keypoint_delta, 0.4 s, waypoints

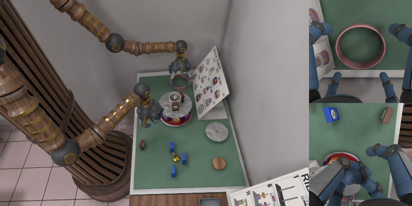R -101 1011 634, 9 100 1, -61 5 79, 0, tips 0 19 149, 30 0 179, 0 -23 111, -37 0 179. L 88 1122 1073, 0 100 0, -70 0 -72, 162, tips 0 91 179, 91 0 179, 0 -91 179, -91 0 179. Base. Camera 1195, -7 79 60, 100 9 0

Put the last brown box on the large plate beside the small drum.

R446545438488501505478500493t500509490i500500500m500497503r500500500 L499500500t500499500i501500500m500500500r500500500 B500500500
